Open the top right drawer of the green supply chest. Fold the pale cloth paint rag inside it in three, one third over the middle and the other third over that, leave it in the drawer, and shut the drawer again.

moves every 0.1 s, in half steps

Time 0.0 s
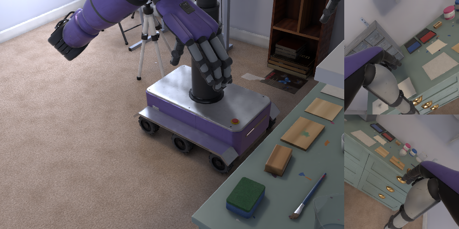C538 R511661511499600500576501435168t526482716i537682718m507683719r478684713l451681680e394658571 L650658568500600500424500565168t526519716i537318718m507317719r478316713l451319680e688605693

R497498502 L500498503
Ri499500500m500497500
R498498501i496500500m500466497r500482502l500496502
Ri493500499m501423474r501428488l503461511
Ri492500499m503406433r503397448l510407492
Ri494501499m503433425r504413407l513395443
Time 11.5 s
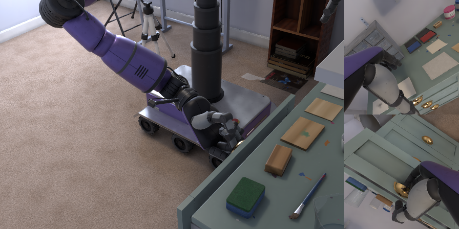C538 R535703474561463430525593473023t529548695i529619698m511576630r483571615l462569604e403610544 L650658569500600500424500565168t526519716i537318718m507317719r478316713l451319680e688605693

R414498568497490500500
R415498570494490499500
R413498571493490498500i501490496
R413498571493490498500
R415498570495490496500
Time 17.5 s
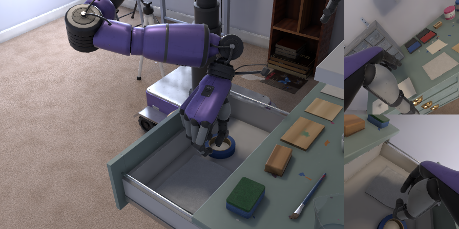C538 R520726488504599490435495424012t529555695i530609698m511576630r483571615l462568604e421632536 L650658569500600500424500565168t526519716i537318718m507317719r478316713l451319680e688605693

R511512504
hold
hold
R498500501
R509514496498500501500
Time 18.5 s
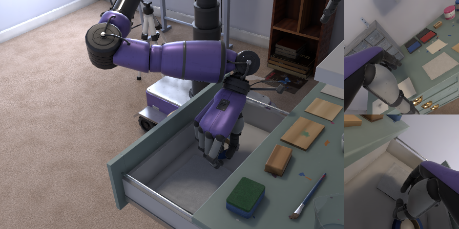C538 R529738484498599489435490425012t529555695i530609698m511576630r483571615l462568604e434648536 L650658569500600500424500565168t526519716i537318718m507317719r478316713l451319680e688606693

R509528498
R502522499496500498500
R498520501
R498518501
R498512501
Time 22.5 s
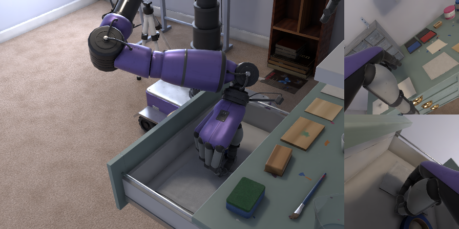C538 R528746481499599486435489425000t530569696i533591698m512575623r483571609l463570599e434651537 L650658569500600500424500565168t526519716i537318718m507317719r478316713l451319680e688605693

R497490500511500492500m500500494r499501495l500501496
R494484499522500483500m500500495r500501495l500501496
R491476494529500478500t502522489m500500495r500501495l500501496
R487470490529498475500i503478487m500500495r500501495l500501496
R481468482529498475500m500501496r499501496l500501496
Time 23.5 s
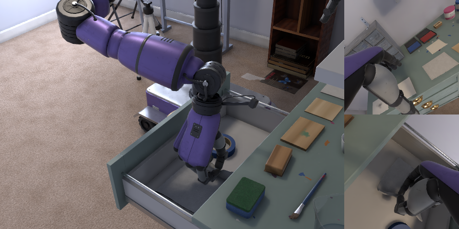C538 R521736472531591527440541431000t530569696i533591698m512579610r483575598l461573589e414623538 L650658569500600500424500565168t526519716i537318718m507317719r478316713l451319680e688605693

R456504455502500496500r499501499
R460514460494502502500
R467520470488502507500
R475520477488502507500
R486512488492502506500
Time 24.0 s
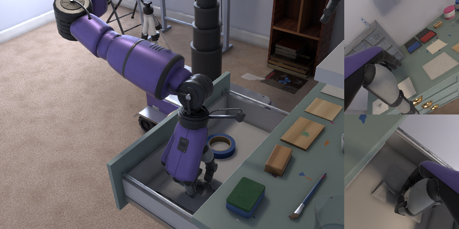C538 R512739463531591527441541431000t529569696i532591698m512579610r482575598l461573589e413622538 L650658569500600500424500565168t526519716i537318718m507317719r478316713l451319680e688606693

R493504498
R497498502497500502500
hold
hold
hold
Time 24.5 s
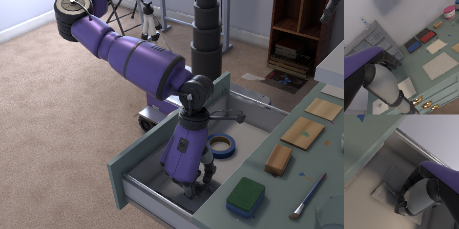C538 R511740461529592524439538430000t529569696i532591698m512579610r482575598l461573589e413622538 L650658569500600500424500565168t526519716i537318718m507317719r478316713l451319680e688605693

hold
R498498501
R498500501498500501500
R498506501490500507500
R498512501482500513500
R500516503480500517500
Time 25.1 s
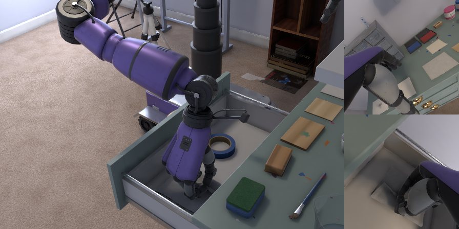C538 R511742461524595519438530428000t529569696i532591698m512579610r482575598l461573589e414624538 L650658569500600500424500565168t526519716i537318718m507317719r478316713l451319680e688605693

R498516501479500518500
R500516503482500516500e537554492
R501512502484500512500
R508506511490500507500
R515506524
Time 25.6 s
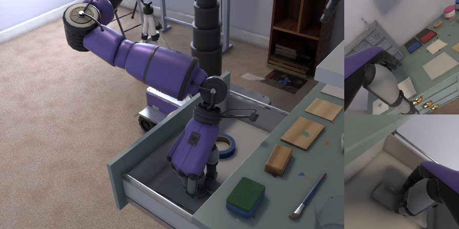C538 R511745461512599503435510425000t529570696i532591698m512579610r482575598l461573589e418631538 L650658569500600500424500565168t526519716i537318718m507317719r478316713l451319680e688605693

R522504529
R523504530
R522504529
R521504527
R517504522
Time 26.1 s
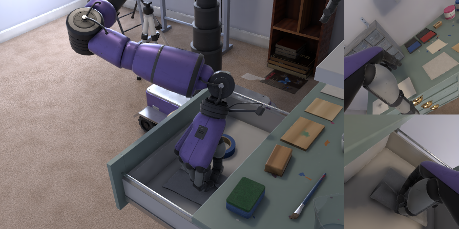C538 R516745467512599503435510425000t529570696i532591698m512579610r482575598l461573589e420634537 L650658569500600500424500565168t526519716i537318718m507317719r478316713l451319680e688606693

R512502516
R506494511508500494500
R502486509514500489500
R499480506516500488500
R500478503513500488500
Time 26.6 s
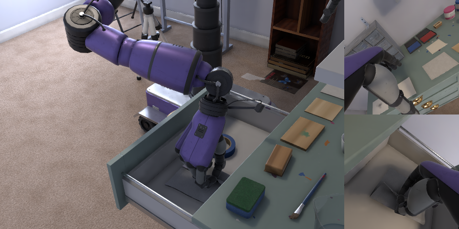C538 R519743471517598511436519426000t529569696i532591698m512579610r482575598l461573589e419632537 L650658569500600500424500565168t526519716i537318718m507317719r478316713l451319680e688606693

R501484502508500491500
hold
hold
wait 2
Ri504479487
Rt502513493i503488491m500499503r500499503l501499503
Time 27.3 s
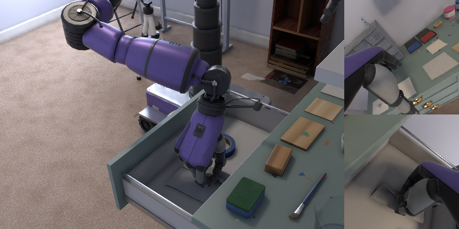C538 R519741471521597514436524427000t529569696i532591698m512579610r482575598l461573589e417629538 L650658569500600500424500565168t526519716i537318718m507317719r478316713l451319680e688606693

R496498501t501497498i500505497m500499507r500498507l502497509
Rt499487500i496517499m499498516r501494512l502495511
Rt500485501i497518501m499501513r500497513l501497511
Ri497514502m499499511l501499507
Rt500495500i499504501m500499506r500501505l501500503
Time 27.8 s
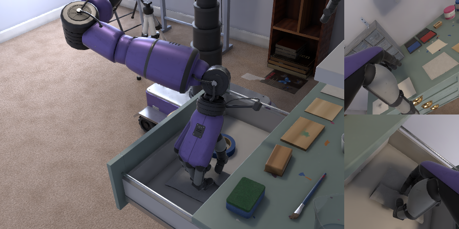C538 R519741471521597514436524427012t529555696i530610698m511577626r483570613l462568603e417629538 L650658569500600500424500565168t526519716i537318718m507317719r478316713l451319680e688605693

Rt500499500m500499503r500500503l501500502
Rm500500502
Rt500501500r500500501
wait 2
R497498500
R496498498
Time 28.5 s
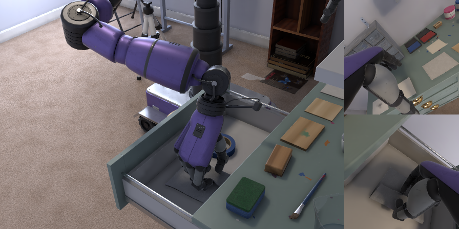C538 R519741471521597514436524427012t529555696i530610698m511576630r483570616l463568604e417629538 L650658569500600500424500565168t526519716i537318718m507317719r478316713l451319680e688606693

R495496496
R492494493
R490490493
R488484491
R488476491
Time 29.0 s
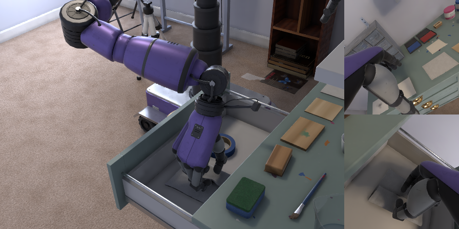C538 R518740469521597514436524427012t529555696i530610698m511576630r483570616l463568604e416627538 L650658569500600500424500565168t526519716i537318718m507317719r478316713l451319680e688606693

R483464488
R475456484497500502500
R459458479494500505500
R442466476490500510500
R430478478487500512500
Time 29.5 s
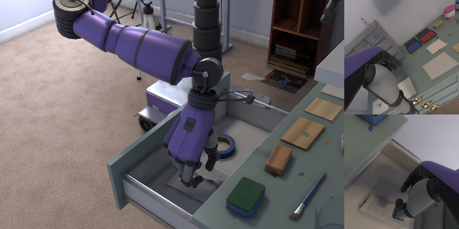C538 R509730464517598510436519426012t529555696i530610698m511576630r483570616l463568604e412619538 L650658569500600500424500565168t526519716i537318718m507317719r478316713l451319680e688605693

R431488482485500514500
R442494486487500512500
R457494490492500509500i501499500
R476496495495500504500
hold
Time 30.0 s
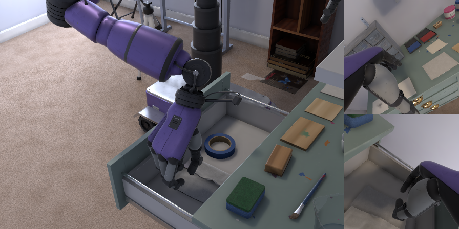C538 R496729459509600500435506424012t529555696i530610698m511576630r483570616l463568604e408610540 L650658569500600500424500565168t526519716i537318718m507317719r478316713l451319680e688606693

Ri499499500
R498498501500502503500
hold
hold
R501518492503500498500
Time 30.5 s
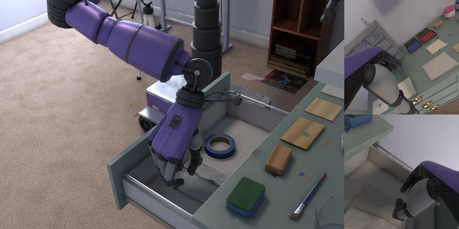C538 R496728459508600500434505425012t529555696i530610699m511576630r483570616l463568604e408611540 L650658569500600500424500565168t526519716i537318718m507317719r478316713l451319680e688606693

R507536482505500494500
R509550478507500492500
R509548478507500492500
R508538484
R504530492499500496500
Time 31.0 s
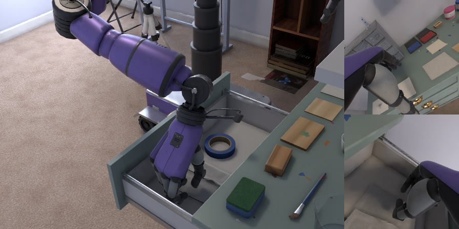C538 R498739455513599507435514425012t529555696i530610699m511576630r483570616l463568604e412621539 L650658569500600500424500565168t526519716i537318718m507317719r478316713l451319680e688606693

R500524497i501499499m499500500
R497522500
R498520501
R500518503
R498510501
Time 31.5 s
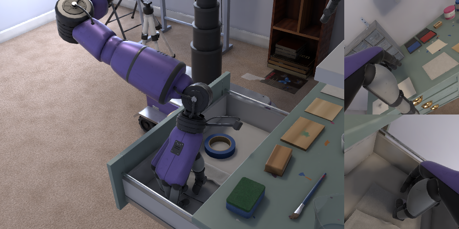C538 R499746454514599506435514425011t529555696i531608697m510576630r483570616l463568604e413624539 L650658569500600500424500565168t526519716i537318718m507317719r478316713l451319680e688606693

Ri499501501
Ri498502502m501500500
hold
R498504504t500504500i499499502
R499504506t500505500i500497502
R502506509t500505500i500497501
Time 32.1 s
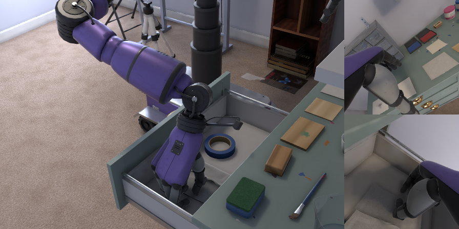C538 R499746453514599505435513425009t529557696i530607697m511576630r483570616l463568604e413624539 L650658569500600500424500565168t526519716i537318718m507317719r478316713l451319680e688606693

R503506510t500503500i500496501
R503504510t500502500i500496501
R503502510t500502500
R503502510t500503500i501496501
R504504509t500503500i501496501
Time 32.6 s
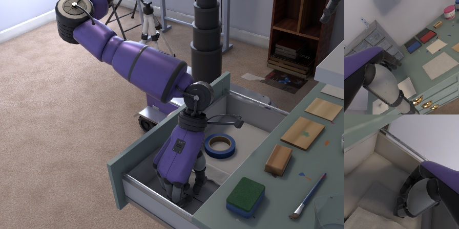C538 R500746455514599505435513425000t530562696i531601698m511575630r483570616l463568604e413624539 L650658569500600500424500565168t526519716i537318718m507317719r478316713l451319680e688606693

R503504508t500503500i501496500
Rt500503500i500496501
R498502504t500504500i500496500
Ri500496501
Rt500504500i500495500
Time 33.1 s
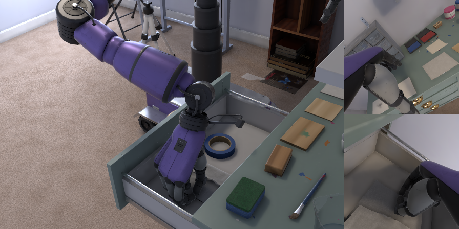C538 R501746456514599506435514425000t530567696i532595698m511576630r483570616l463568604e413625539 L650658569500600500424500565168t526519716i537318718m507317719r478316713l451319680e688606693

Rt500504500
R498504504t499505500i500495500
Rt500505500i500499500
Rt501508496i502492496m500501498r500500498l500500498
R497506502t502516492i503483491m500500495r500500495l501500495
Rt503522489i504477487m500499494r500500495
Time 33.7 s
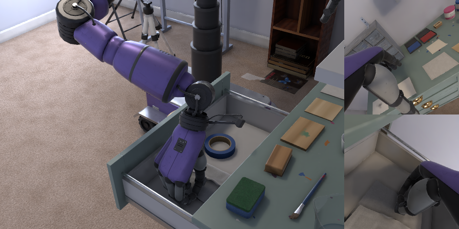C538 R501746456514599506435514425000t529570696i532591698m511576627r483570614l463568602e413625539 L650658569500600500424500565168t526519716i537318718m507317719r478316713l451319680e688606693

Rm500500494r500500495l501501496
Rm500500494r500500495l501501496
Rm500500494r500501495l501501496
Rm500500495r500501495l501501496
R500498503498500501500m500500495r499501495l500501496
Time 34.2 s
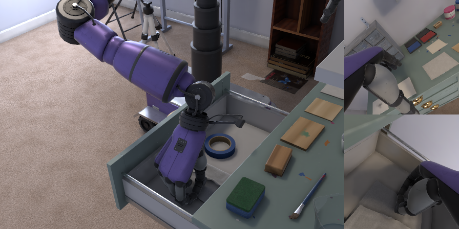C538 R501746456514599506435514425000t529570696i534590698m511576618r483571606l463570595e413625539 L650658569500600500424500565168t526519716i537318718m507317719r478316713l451319680e688606693

R500492507490500510500m500500495r499501495l500501496
R500484513480500520500m500501495r499501495l500501496
R507476520474500525500m500501496r500502496l500501497
R517470522471500525500m500502497l500502498
R526470531472500526500m500502498r500503498
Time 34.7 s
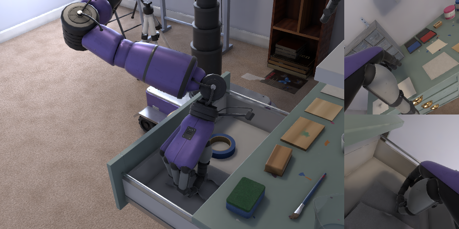C538 R502741458499599488435490425000t530570696i534590698m512577611r483572599l462572590e417632538 L650658569500600500424500565168t526519716i537318718m507317719r478316713l451319680e688605693

R534474542475500524500l500501499
R542476549477500520500r499503499
R544480552482502516500t503522489
R544490552490502510500
R545498549e560556497
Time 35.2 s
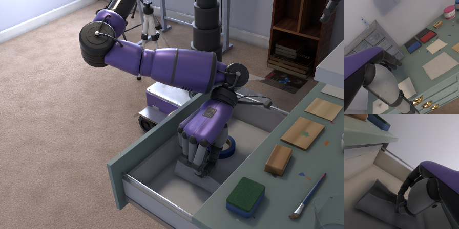C538 R512735469484594469439466429000t530570696i534590698m511579610r482575598l461573589e428648538 L650658569500600500424500565168t526519716i537318718m507317719r478316713l451319680e688605693

R539508548504500499500e549542498
R537514545511500494500e537536499
R531518537513500490500e527530502
R525516529513500490500e521522502
R513508518510500493500
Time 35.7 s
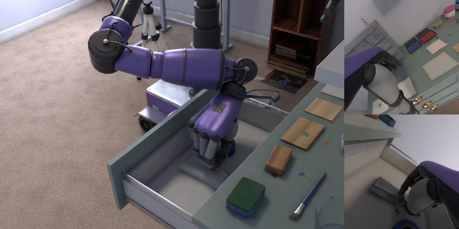C538 R521739480488596476437474427000t530570696i534590698m511579610r482575598l461573589e433654539 L650658569500600500424500565168t526519716i537318718m507317719r478316713l451319680e688605693

hold
hold
hold
Rt502519491i502483489m500500501r500499501l501499501
Rt501505496i500497495m500498509r500500505l501499503
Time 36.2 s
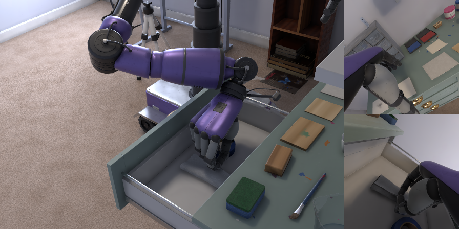C538 R522739481489597478437476426000t530570696i534590698m511579610r482575598l461573589e433654539 L650658569500600500424500565168t526519716i537318718m507317719r478316713l451319680e688605693

Rt500489502i498512499m499498515r500497509l501498508
Rt499484500i496519500m499501513r500496515l501497509
Rt500482501i497520502m499500511l501498506
Rt500492499i498510501m500499506r500498508l500500503
Ri498502501m500498504l501500503
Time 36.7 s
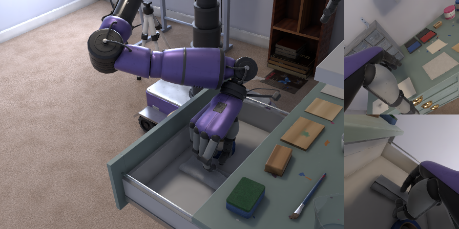C538 R522739481489597478437476426014t530554696i531611698m511577629r483570614l462570599e433654539 L650658569500600500424500565168t526519716i537318718m507317719r478316713l451319680e688605693

Rt500501500i499499500
Rm500500501l501500503
Rl500499502
R500498503l500499502
hold
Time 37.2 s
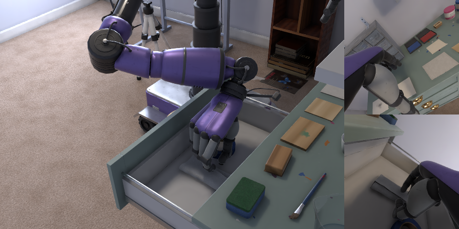C538 R522739481489597478437476426012t529555696i530610698m511576630r483570616l462569603e433654539 L650658569500600500424500565168t526519716i537318718m507317719r478316713l451319680e688605693

R501498504l501499501
R501498504l501500501
R502496506
R504492509
R507486510
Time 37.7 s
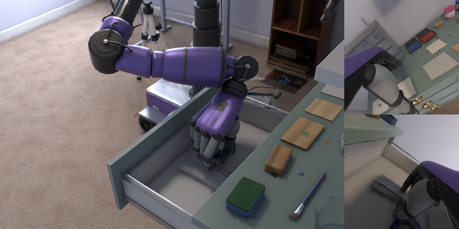C538 R523739482489597478437476426012t529555696i530610698m511576630r483570616l463568604e434654539 L650658569500600500424500565168t526519716i537318718m507317719r478316713l451319680e688605693

R508480511
R503472508505500496500
R498466501513500490500
R484448489518498484500
R470428480518494481500
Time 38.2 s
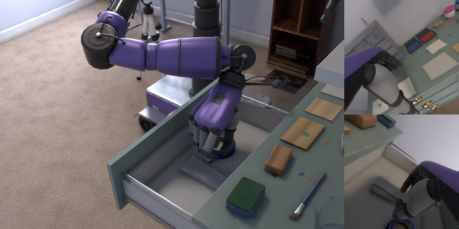C538 R524731484495599484436485425012t529555696i530610698m511576630r483570616l463569604e429648538 L650658569500600500424500565168t526519716i537318718m507317719r478316713l451319680e688605693

R455412474515488484500
R445412471507486490500
R443418468499484496500
R443424468497484500500
R443426468497486500500
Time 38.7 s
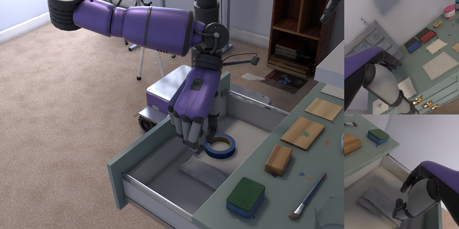C538 R511709475505599489447494416012t530555696i530610698m511576630r483570616l463569604e409613539 L650658569500600500424500565168t526519716i537318718m507317719r478316713l451319680e688605693

R444428469496488498500
R444430472494486499500e473402523
R443434478494486499500e465418534
R438442487493484498500e465426544
R432452499492482499500e461436552
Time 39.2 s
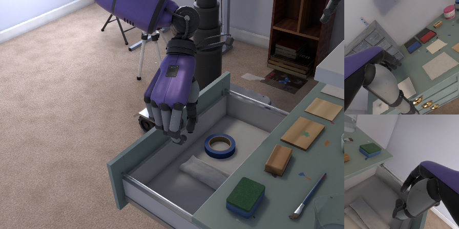C538 R496693469509599486459491409012t530555696i530610698m511576630r483570616l463569604e398577551 L650658569500600500424499565168t526519716i537318718m507317719r478316713l451319680e688605693

R424466512492480499500e454450562
R419476526492480499500e456452568
R413490538492480499500e462446572
R408494544492478499500
R405494547492476499500
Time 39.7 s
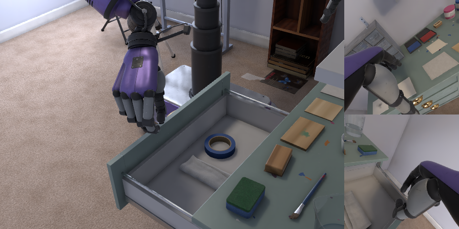C538 R477689476514597481477484404012t530555696i530610698m511576630r483570616l463569604e384555576 L650658569500600500424499565168t526519716i537318718m507317719r478316713l451319680e688605693

R400494550492476499500
R400496550492476496500
R403500548493478498500
R407504543493478498500e466508581
R424522535494478499500e476522551
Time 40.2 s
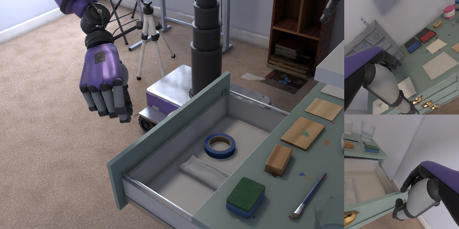C538 R451689489523594476503475403012t530555696i530610698m511576630r483570616l463569604e370552610 L650658569500600500424499565168t526519716i537318718m507317719r478316713l451319680e688605693

R439542526494480499500e478538521
R458560517496482498500e479554498
R473578508497486500500e484568472
R488592501497488500500e492574446
R502596496496490501500e498572431
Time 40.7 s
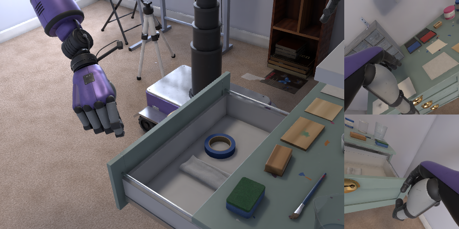C538 R444710493529593476519470406012t530555696i530610698m511576630r483570616l463569604e360575620 L650658569500600500424500565168t526519716i537318718m507317719r478316713l451319680e688606693

R506588491498494501500e501566432
R507568490500498503500e508544428
R506548491e514516426
R502522493e518492431
R499504498e517478442
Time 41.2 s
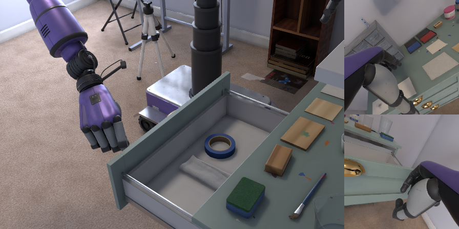C538 R447725491529593477521470407012t530555696i530610698m511576630r483570616l463569604e359592615 L650658569500600500424500565168t526519716i537318718m507317719r478316713l451319680e688606693

Re514472452
R496496501
R499498498
R507498492
R515498484
